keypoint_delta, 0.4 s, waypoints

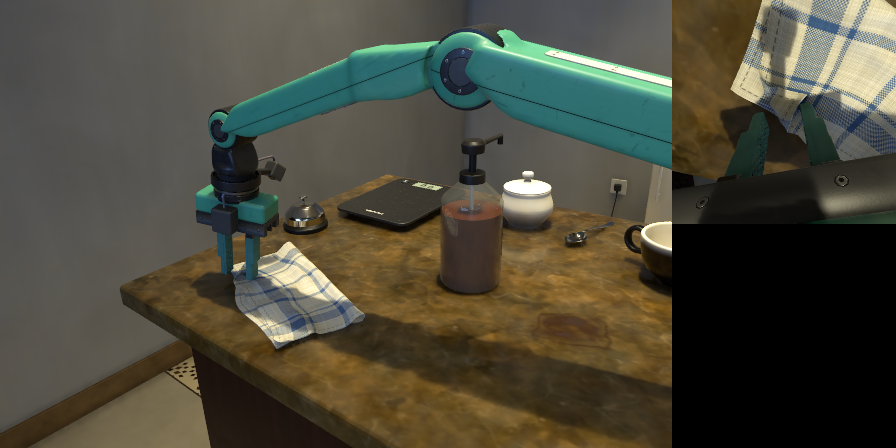R -171 364 756, -11 99 7, 93 13 -36, 32. Camera 1386, -2 37 93, 100 7 0

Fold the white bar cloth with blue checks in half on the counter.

R493501506499499492488499512
